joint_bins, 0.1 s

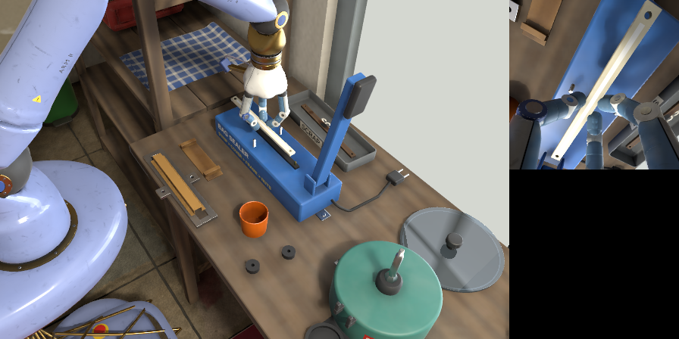R joints 7 36 11 92 -7 53 6, 559 7 912, -1 1 -100, 100 -1 -1, 14, tips 0 -19 147, 10 7 146, -12 8 145. Torso joints 519. Base. Camera 112 -604 1562, 39 56 -73, 82 -57 0

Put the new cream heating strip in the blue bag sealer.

128 131 128 125 128 128 127 0 128 128 128 128 128 128 128 128 128 128 128 128 128
